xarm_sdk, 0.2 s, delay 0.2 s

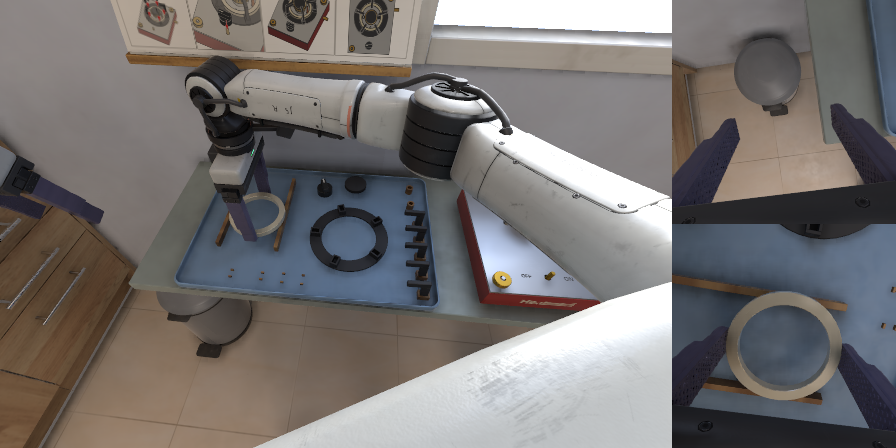R 564 -10 56, 0 0 -100, -91 42 -1, 110. L 590 286 144, 28 -14 -95, -44 -90 0, 93. Base. Head -20 52. Camera 141 -25 515, 58 -21 -79, -34 -94 0
right.set_servo_cartesian([564.3, -10.3, 55.8, -179.6, -0.1, -114.9])
right.set_gripper_position(732)
left.set_servo_cartesian([590.4, 286.1, 143.6, 180.0, -18.0, -25.8])
left.set_gripper_position(621)
base.move(0.0, 0.0, 0.0)
head.move(-20.0, 51.9)

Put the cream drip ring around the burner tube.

right.set_servo_cartesian([535.4, -66.6, 80.9, -180.0, -0.2, -115.0])
right.set_gripper_position(694)
left.set_servo_cartesian([590.3, 285.9, 143.7, 180.0, -18.0, -25.8])
base.move(-0.2, 0.0, 0.0)
head.move(-20.0, 51.8)
